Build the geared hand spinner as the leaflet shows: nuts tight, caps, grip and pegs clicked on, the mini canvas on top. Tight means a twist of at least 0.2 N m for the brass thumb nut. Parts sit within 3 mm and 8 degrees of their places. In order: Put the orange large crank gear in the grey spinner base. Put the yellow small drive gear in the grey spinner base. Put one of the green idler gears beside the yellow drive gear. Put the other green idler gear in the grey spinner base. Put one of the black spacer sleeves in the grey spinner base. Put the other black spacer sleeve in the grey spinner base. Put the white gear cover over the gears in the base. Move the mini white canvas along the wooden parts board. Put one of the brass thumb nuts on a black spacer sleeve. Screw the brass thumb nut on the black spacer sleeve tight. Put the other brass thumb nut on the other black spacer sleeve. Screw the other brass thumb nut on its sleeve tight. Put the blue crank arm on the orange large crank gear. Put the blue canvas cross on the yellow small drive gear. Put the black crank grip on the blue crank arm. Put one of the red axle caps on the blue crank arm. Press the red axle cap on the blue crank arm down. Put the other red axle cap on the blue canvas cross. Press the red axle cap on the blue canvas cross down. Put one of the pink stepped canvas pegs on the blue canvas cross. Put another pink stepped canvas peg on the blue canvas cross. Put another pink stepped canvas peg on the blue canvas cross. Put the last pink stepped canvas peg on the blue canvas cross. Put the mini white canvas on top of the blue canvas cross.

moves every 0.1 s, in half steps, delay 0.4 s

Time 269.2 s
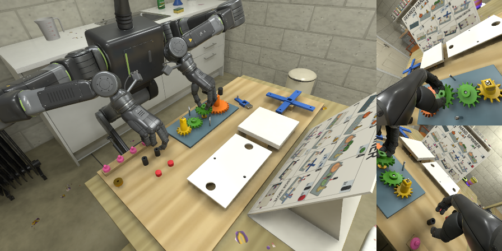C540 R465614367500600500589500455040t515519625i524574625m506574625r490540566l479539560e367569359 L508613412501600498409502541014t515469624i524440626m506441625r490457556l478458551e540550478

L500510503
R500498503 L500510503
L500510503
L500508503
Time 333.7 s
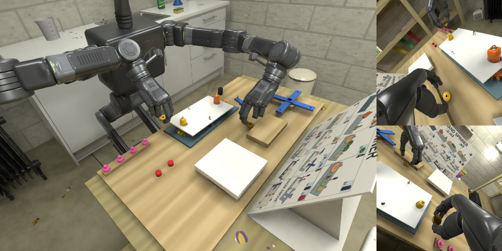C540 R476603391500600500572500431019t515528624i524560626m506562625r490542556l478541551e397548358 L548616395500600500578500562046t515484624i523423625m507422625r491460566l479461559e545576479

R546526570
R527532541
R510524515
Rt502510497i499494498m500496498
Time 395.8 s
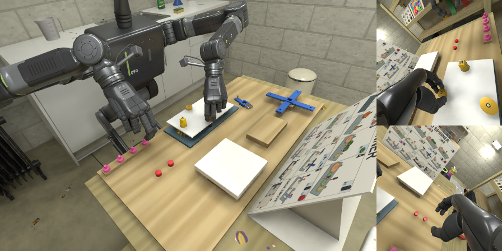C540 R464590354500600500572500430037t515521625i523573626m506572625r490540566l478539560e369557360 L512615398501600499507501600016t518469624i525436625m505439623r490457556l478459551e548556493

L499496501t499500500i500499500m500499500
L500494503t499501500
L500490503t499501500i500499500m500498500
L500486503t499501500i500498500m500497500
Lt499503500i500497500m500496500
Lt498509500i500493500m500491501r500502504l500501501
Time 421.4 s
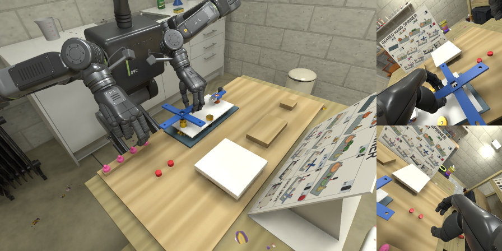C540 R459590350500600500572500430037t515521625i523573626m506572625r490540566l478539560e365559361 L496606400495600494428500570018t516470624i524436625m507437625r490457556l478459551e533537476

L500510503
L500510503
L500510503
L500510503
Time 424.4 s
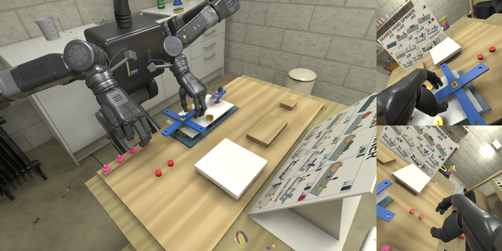C540 R462593350500600500571500430040t515519625i523574626m507574625r490540566l478539560e368560360 L496608400495600496428499569040t515481625i524426625m507426626r490459566l478460559e533537477

R537562514 L562504606501556496500
R518540507 L559508606501558496500
R506518503 L557508604501560496500
L559510606501560496500
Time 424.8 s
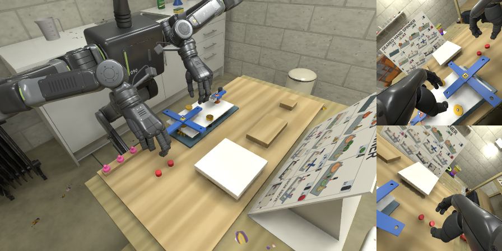C540 R474609354499600500572500430040t515519625i523574626m507574625r490540566l478539560e379562356 L504601414496600497446500584040t515481625i524426625m507426626r490459566l478460559e544537501

R499498501 L562512603501556496500
L560520599501550496500e477568632
L556532592501544496500e470560611
L542540572500534497500
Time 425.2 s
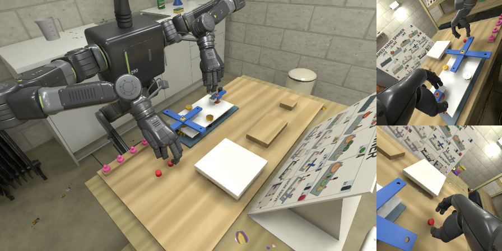C540 R477616355500600500572500430040t515519625i523574626m507574625r490540566l478539560e382564356 L515602434498600499482501598040t515481625i524426625m507426626r490459566l478460559e549550533

L524544544501522499500
L509536520
hold
L499504501
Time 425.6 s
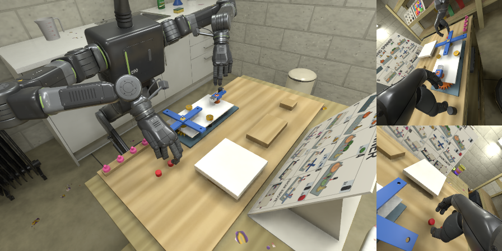C540 R477616356500600500572500430040t515519625i523574626m507574625r490540566l478539560e382564356 L526607452500600499513501599040t515481625i524426625m507426626r490459566l478460559e544562554

hold
hold
hold
hold
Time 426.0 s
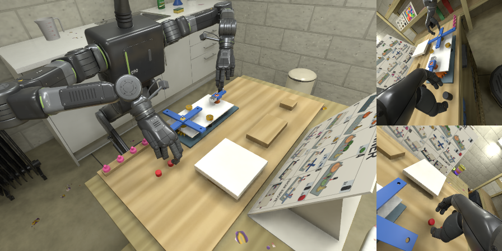C540 R478616355500600500572500430040t515519625i523574626m507574625r490540566l478539560e382564356 L529613456500600500519500598040t515481625i524426625m507426626r490459566l478460559e543564557

hold
R496498499 L499498499
hold
hold
L497498500
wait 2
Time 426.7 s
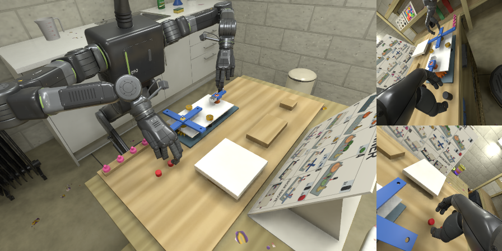C540 R477616355500600500572500430040t515519625i523574626m507574625r490540566l478539560e381564356 L529613456500600500519500598040t515481625i524426625m507426626r490459566l478460559e543564556

L497516503500502500500
L497534503
L497544503
L499536501
L499520501
R499498501
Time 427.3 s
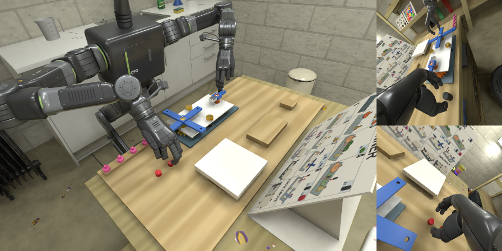C540 R477616355500600500572500430040t515519625i523574626m507574625r490540566l478539560e381564356 L528615456500600500520500598040t515481625i524426625m507426626r490459566l478460559e543565556

hold
hold
Lt500494500i500505500m500506500
hold
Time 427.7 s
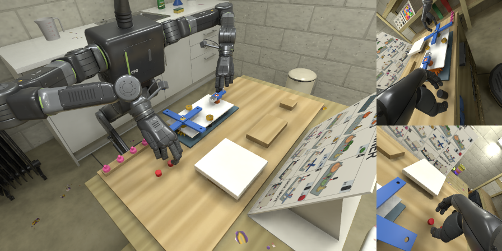C540 R477616355500600500572500430040t515519625i523574626m507574625r490540566l478539560e381564356 L528621456500600500520500598040t515481625i524426625m507426626r490459566l478460559e543566556

Lt500494500i500505500m500506500
Lt500495500i500506500m500506500
Lt499495500i500505500m500506500
Lt499495500i500506500m500506500
Lt500495500i500506500m500506500
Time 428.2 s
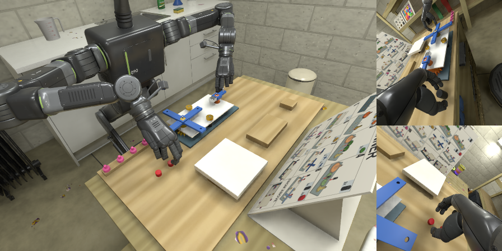C540 R477616355500600500572500430040t515519625i523574626m507574625r490540566l478539560e382564356 L528621456500600500520500598030t516476625i524430625m507431626r490459566l478460559e543566556

Li500506500m500501500
Lt500499499i500506500
Lt500494498i499502499m499505498
Lt501486496i499505498m499509497r500500498l501500499
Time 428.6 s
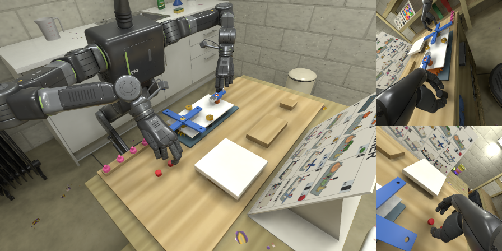C540 R477616355500600500572500430040t515519625i523574626m507574625r490540566l478539560e382564356 L528621456500600500520500598018t515470625i524437626m507437626r490459566l478460559e543566556

Lt502482495i498506497m499509496r500500497l501500497
Lm500508497
L497494500i499507498r500500497l500500498
L499478499t501483495r500500497l500500498
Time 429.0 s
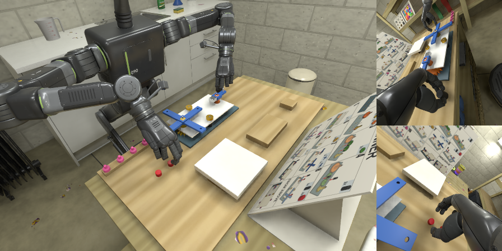C540 R477616355500600500572500430040t515519625i523574626m507574625r490540566l478539560e382564356 L528621456500600500520500598015t515470625i524440626m506439626r490459566l478460559e543566556

L499456493m500509496l500500498
L498434479r500500497l501499498e508472477
L498422462t501483494i498507497l500499498e512458459
L497418441t501482494i498508497m499510496r500499497l500499498
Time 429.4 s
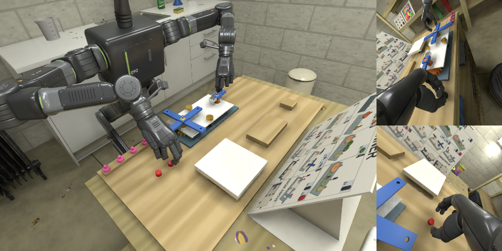C540 R477616355500600500572500430040t515519625i523574626m507574625r490540566l478539560e382564356 L528621456500600500520500598014t515469625i524440625m506439626r490459563l479460556e543566556

L498426428l500500498
L498434422r500499498l500499498
L498448428r499499498
L495472448
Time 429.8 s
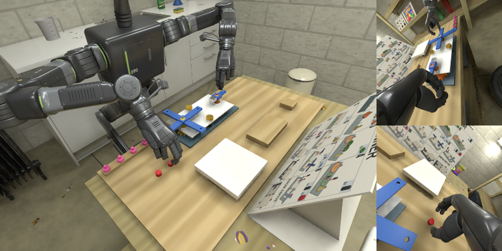C540 R477616355500600500572500430040t515519625i523574626m507574625r490540566l478539560e382564356 L528609451500600500520500598014t515469625i524441625m507439626r490459559l479459553e546559549

L497494469r499499499
L498504487
hold
L500500500
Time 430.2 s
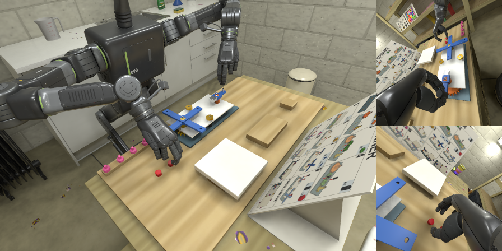C540 R477616355500600500572500430040t515519625i523574626m507574625r490540566l478539560e382564356 L528598437500600500520500598014t515468625i524441625m506439626r490458557l478458551e549552535

L499500501499500499500
hold
hold
hold
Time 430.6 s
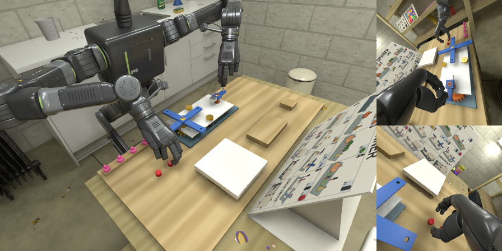C540 R477616355500600500572500430040t515519625i523574626m507574625r490540566l478539560e381564356 L528598434500600500520500598014t515468625i524441625m506439626r489458556l478458551e549552533

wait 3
L500502503501500501500
L500506503
L500512503
L499512501
L499512501
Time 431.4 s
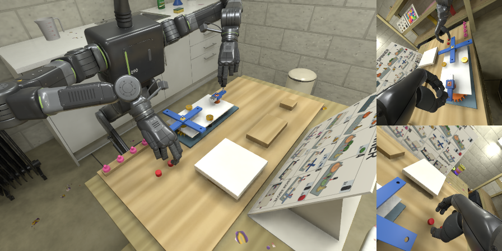C540 R477616355500600500572500430040t515519625i523574626m507574625r490540566l478539560e381564356 L528598434500600500520500598014t515468625i524441625m506439626r489458556l478458551e549552534

L499510501
L499510501e500498503
L499510501
L499510501
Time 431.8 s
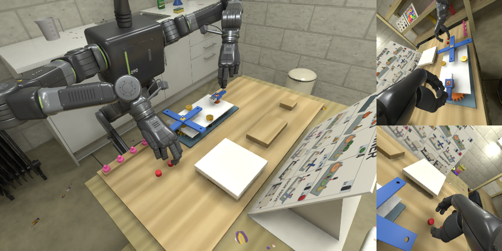C540 R477616355500600500572500430040t515519625i523574626m507574625r490540566l478539560e381564356 L528601434500600500520500598014t515468625i524441625m506439626r489458556l478458551e550553533

L499510501
hold
hold
hold
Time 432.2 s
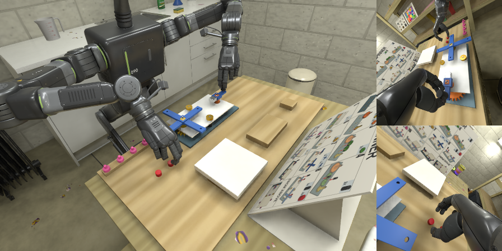C540 R477616355500600500572500430040t515519625i523574626m507574625r490540566l478539560e381564356 L528603434500600500520500598014t515468625i524441625m506439626r489458556l478458551e550553533

L499502501t501480493i498509497m499511495
L499506501t501478492i498510496m499512494
L499510501
L499512501t501477492
L499512501t502476491i498510496
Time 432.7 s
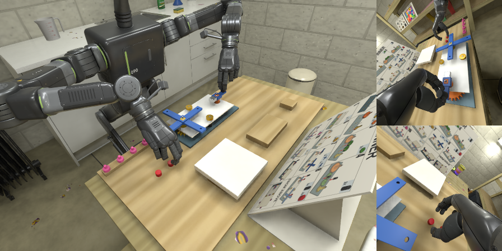C540 R477616355500600500572500430040t515519625i523574626m507574625r490540566l478539560e381564356 L528604434500600500520500598013t515468624i524441625m506439626r489458556l478458551e550553533

L499512501t502473489i498511496m500513494
Lt502473490i498510497
Lm500512495
L496500501
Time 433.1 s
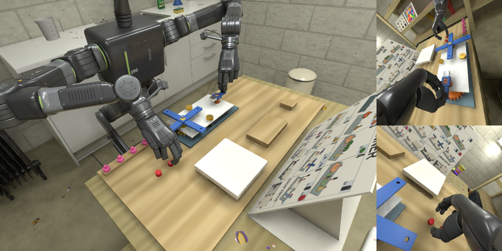C540 R477616355500600500572500430040t515519625i523574626m507574625r490540566l478539560e381564356 L528606434500600500520500598013t514469625i524442625m506440625r489458556l478458551e550554534

L497492503
L497490503
L499492501
hold
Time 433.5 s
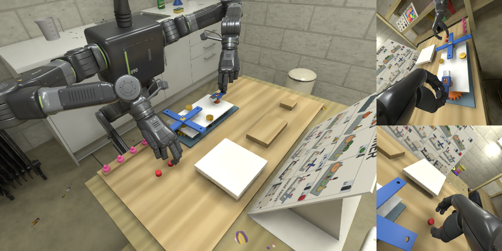C540 R477616355500600500572500430040t515519625i523574626m507574625r490540566l478539560e382564356 L528606434500600500520500598013t514469625i524443625m506440625r489458556l478458551e550554534

hold
hold
R499516501 Lt501486496i499506498m500507497
R499534501 L499498501t500501500i500501500m500501500
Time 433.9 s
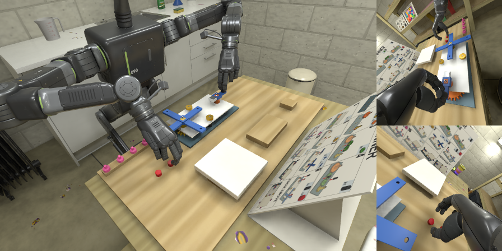C540 R477616355500600500572500430040t515519625i523574626m507574625r490540566l478539560e381564356 L528605434499600500520500598013t515468624i524442625m506439626r489458556l478458551e550554533

R497544503 Li500499500m500499500
R499536501 Lt500501500i500498500m500498500
R499520501 Lt500501500i500498500m500498500
Lt500502500i500497500m500498500
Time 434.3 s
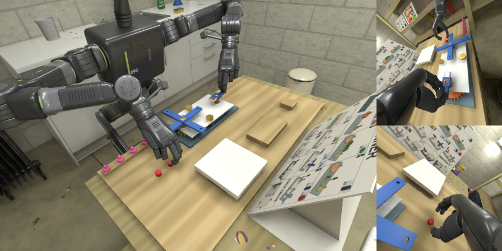C540 R477618355500600500571500430040t515519625i523574626m507574625r490540566l478539560e382565356 L528605434500600500520500598014t515469625i524441625m506439626r489458556l478458551e550554533

Lt500507499i499490499m500492499r500501502l500501503
Lt500508499i499490499m500491499r500502506
Lt500505500i500492500m500494500l501502506
Rt500506500i500494500m500496500 Lm500498500
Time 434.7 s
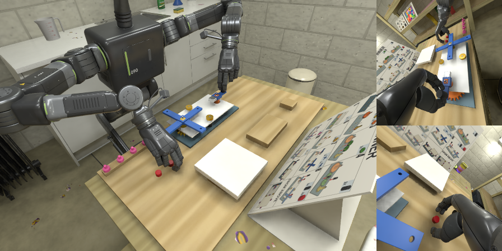C540 R477624355500600500572500430040t515519625i523574626m507574625r490540566l478539560e382567356 L528605434500600500520500598018t515471625i524439626m506437626r489458556l478458551e550554533

Rt500511500i500489500m500490500 Lr500500502l500500503
Rt500513500i500487500m500488500 Lr500500502l500500502
Rt500508500i500493500m500489500 Ll500500502
Rt500504500i500495500m500495500 Lr500500502
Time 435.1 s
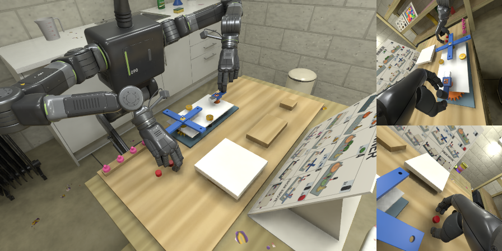C540 R477624355500600500572500430040t515519625i523574626m507574625r490540566l478539560e382567356 L528605434500600500520500598035t514478624i524428625m506428625r490460562l478460556e550554533

Rt501504499i500496499 Lr500500502
Rt502515495i499491497m499495497r500501498l501500498
Rt502521492i498489496m499492496r500500497
Rt502517494i498491497m499493497l501500497
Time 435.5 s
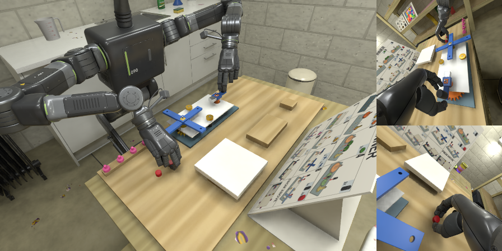C540 R477624355500600500572500430015t515531625i523562626m507561625r490540566l478539560e382567356 L528605434500600500520500598035t514478625i524428625m506428625r490460564l478461559e550554533

Ri498489496m500493497r500500497
Rr500500497l501500497
Rr500500497
Rt502515495r500500497l500500498
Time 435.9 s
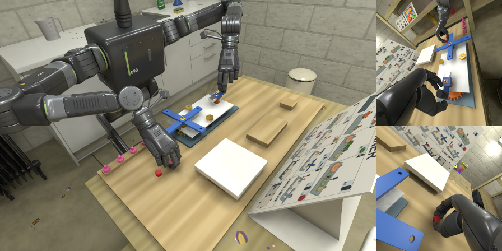C540 R477624355500600500572500430011t515535624i524560626m506560624r490540564l479539558e382567356 L528605434500600500520500598035t514478625i524428625m506428625r490460566l478460559e550554533

Ri498490497m500494498r500500497l500500498
Rt502514496l500500498
Rr499501498l500501498 L499496501
R500480503t502512496i498491497m499495498 L500478503500498500500
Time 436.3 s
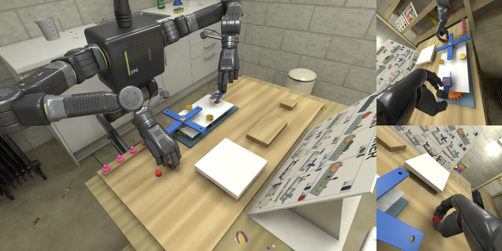C540 R477624355500600500572500430011t515534624i524560626m506560624r491540560l479539555e382567356 L528605434500600500520500598035t514478625i524428625m506428625r490460566l478460559e550554533

R501456507t502511496i499492497m500496498l500501499e504478501 L503452503500494500500
R511432523t502509497i499493498m500497499r500502499l500501499e514466500 L524434518500478500500e489476526
R521426541e531462500 L550432538500462500500e482478547
R536432561t502511497l500501499e549464498 L570444555500448500500
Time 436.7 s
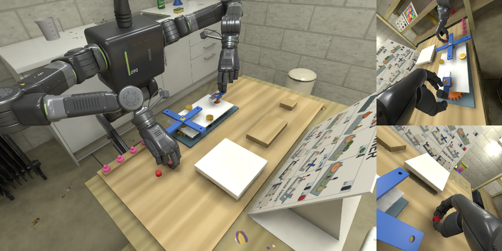C540 R477624355500600500572500430011t514534624i524560626m506560625r490540557l479540552e382567356 L528605434500600501520500598035t514478625i524428625m506428625r490460566l478460559e550554534

R544444572m500496498r500501499e569464501 L578456560500440500500
R550462580t501510497 L581472560500438500500
R551472584 L581476557501438499500
R550478586t501509498m500497499 L580480559501438499500
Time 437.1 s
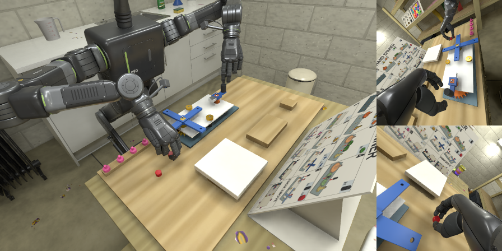C540 R480613360500600500572500430012t515534624i524560626m506560625r490542556l478541551e387561356 L534593438499600500503500600035t514478625i524428625m506428625r490460566l478460559e547550541

R550480586 L580480559500438497500
R550482586 L582488562500442497500
R552482587t502509498 L584494560501448499500
R552482587t502507498i498494498m500498499e591472533 L567510549501462499500
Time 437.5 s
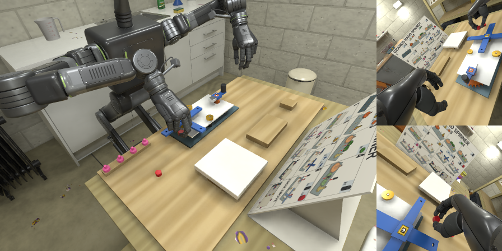C540 R489606375500600500572500430011t515534624i524560626m507560625r490543556l478542551e402555357 L550588449499600500464500593035t515478625i524428625m506428625r490460566l478460559e544552551

R553482586t501506498i498495498m500499499r500500501e589472540 L543524531501476499500e494512514
R549482585t501505499m500499500l501500501 L516524513e497508509
R549482585t501506498r500499502l501499502 Le499502504
R549484585501498499500t501509497i499494498m500497499
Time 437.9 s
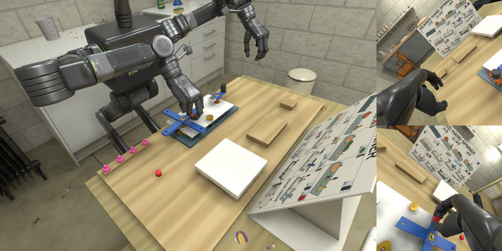C540 R499602391500600500571500430012t515533624i524560626m507560625r490543556l478542551e420551362 L565586460499600500433500574035t515478625i524428625m506428625r490460566l478460559e542556556

R550486586l501500500 L496498499500500500500
R550490586r499501499l500501499
R547498583t502512497i499493498m500496499 L497498500
R536512563t502514496i499492497m499495498
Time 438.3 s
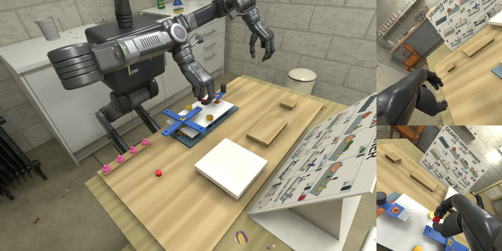C540 R509600407500600500571500430013t515532624i523559626m507560625r490542557l479541552e436547371 L569590463500600500428500569035t515478625i524428625m506428625r490460566l478460559e541557557

R521524538r500500499l500500499
R507524516t502512496
Rt502511497m500496498
hold
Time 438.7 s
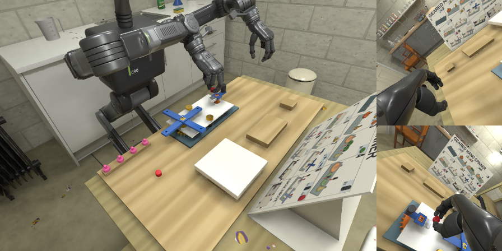C540 R519599423500600500572500431012t515533624i524560626m507560625r490543557l478542552e449545382 L569590463500600500428500569035t515478625i524428625m506428625r490460566l478460559e541557557

R497498500
hold
hold
hold
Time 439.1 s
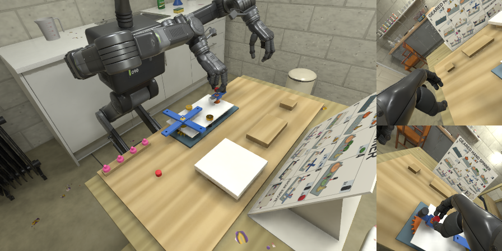C540 R521602426500600500572500431011t515534624i524559625m506560625r490543556l478542551e451547383 L569590463500600500428500569035t515478625i524428625m506428625r490460566l478460559e541557557

hold
hold
R496496499 L494496500
hold
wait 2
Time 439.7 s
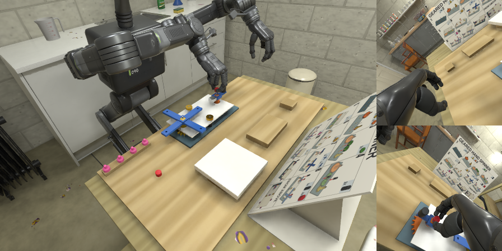C540 R521602427500600500572500431011t515533624i524559625m506559624r490543556l478542551e451547383 L569590463500600500428500569035t515478625i524428625m506428625r490460566l478460559e541557557

hold
R497502497
R496506496
R496508496
R497508497
R497506500
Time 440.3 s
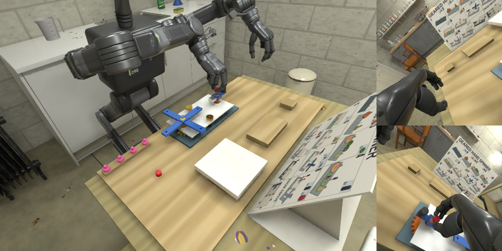C540 R521602426500600500572500431011t515533624i524559625m506559624r490543556l478542551e451547383 L569590463500600500428500569035t515478625i524428625m506428625r490460566l478460559e541557557

R497508500
R497508500
R497508500
hold
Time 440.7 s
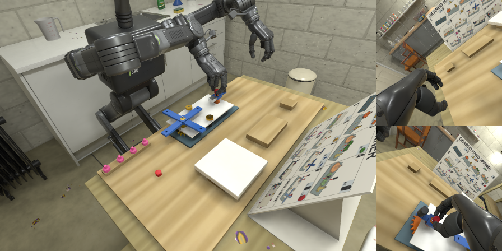C540 R521604426500600500572500431011t515533624i524559625m506559624r490543556l478542551e451548382 L569590463500600500428500569035t515478625i524428625m506428625r490460566l478460559e541557557

R497504500 L499498499
Rt501512496m500497499r500501500
hold
hold
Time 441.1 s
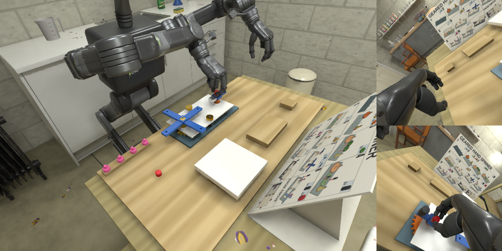C540 R521606426500600500572500431011t515533624i524559625m506559624r490543556l478542551e451549382 L569590463500600500428500569035t515478625i524428625m506428625r490460566l478460559e541557557

Rt501507498i499495498m500498499
Rt500501500i500499500m500499500
Rt500499500i500501500m500501500
Rt500499500i500501500m500502500
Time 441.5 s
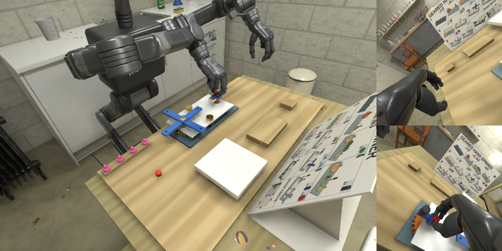C540 R521606426500600500572500431011t515534624i524559625m506560625r490543556l478542551e451549382 L569590463500600500428500569035t515478625i524428625m506428625r490460566l478460559e541557557

Rt500498500i500502500m500502500
Rt500498500i500503500m500503500
Rt500493500i499508500m500507500r500499502l500499502
Rt501493500i499508500m500507500r500498505l500499503
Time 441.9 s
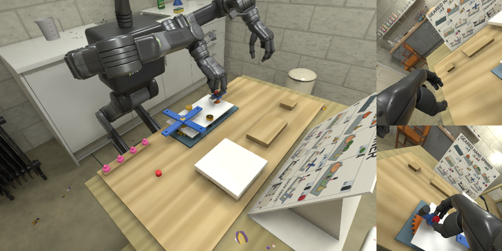C540 R521606426500600500572500431015t515531624i525561625m506561625r490543556l478542551e451549382 L569590463500600500428500569035t515478625i524428625m506428625r490460566l478460559e541557557

Rm500506500r500499503l501497504
Rr500498506l501499505
Rt500499500r500499505
Rr500499505l500500503
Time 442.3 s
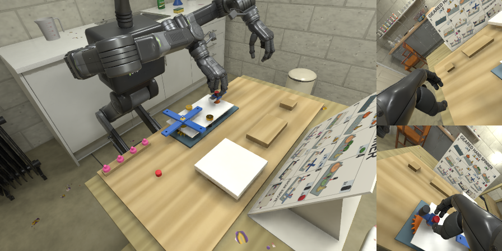C540 R521606426500600500572500431027t515526624i524568625m506567625r490542558l478541553e451549382 L569590463500600500428500569035t515478625i524428625m506428625r490460566l478460559e541557557

R500492497r500500502
R507480490r500500501l500500502
R517474483r500500501
R521486479l501500501
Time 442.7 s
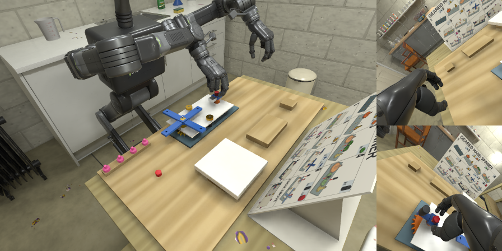C540 R521606426500600500572500431032t515523624i524570625m506570625r490540565l478539558e451549382 L569590463500600500428500569035t515478625i524428625m506428625r490460566l478460559e541557557

R520504480
R510518487
R503520494
R497524497
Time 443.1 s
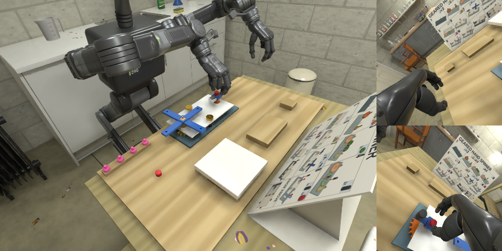C540 R524603423500600500572500431032t515523624i524570625m506570625r490540566l478539559e451548382 L569590463500600500428500569035t515478625i524428625m506428625r490460566l478460559e541557557

R497528497t500504500
R497532497
R499534496t501505500
Rt501505500
